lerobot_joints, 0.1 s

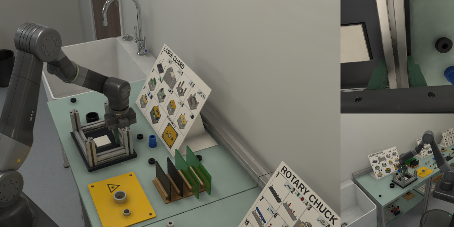R joints -11 42 87 0 51 -59, 564 31 917, 0 0 -100, 94 -35 0, 30. Torso joints 477. Base. Camera -224 -1004 1923, 59 58 -57, 69 -72 -1
{"j1.pos": -10.9, "j2.pos": 42.4, "j3.pos": 87.0, "j4.pos": 0.0, "j5.pos": 50.9, "j6.pos": -58.8, "grip.pos": 27, "t1.pos": 476.8, "forward.pos": 0.0, "left.pos": 0.0, "turn_left.pos": 0.0}

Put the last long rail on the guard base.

{"j1.pos": -10.8, "j2.pos": 42.5, "j3.pos": 87.0, "j4.pos": 0.2, "j5.pos": 50.5, "j6.pos": -59.0, "grip.pos": 0, "t1.pos": 476.9, "forward.pos": 0.0, "left.pos": 0.0, "turn_left.pos": 0.0}
